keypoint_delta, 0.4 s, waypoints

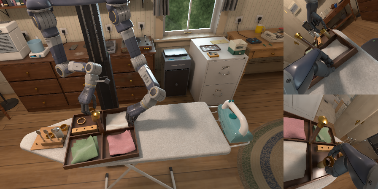R -321 675 693, 0 100 0, -43 0 -90, 35, tips 15 22 124, 24 72 125, 6 72 125, -10 42 59, -21 41 53. L -87 743 672, -14 99 -1, 99 14 8, 1, tips 16 -40 125, 21 -55 126, 5 -55 126, -13 -54 122, -28 -51 108. Base. Camera 1649, -3 64 77, 100 5 0

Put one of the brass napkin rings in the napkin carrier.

R499517502495500486508501514t500506499i499498500m500497499r499499500l500500499 L500500500495500500504501500t502480492i499516494m500504498r500501500l500500500
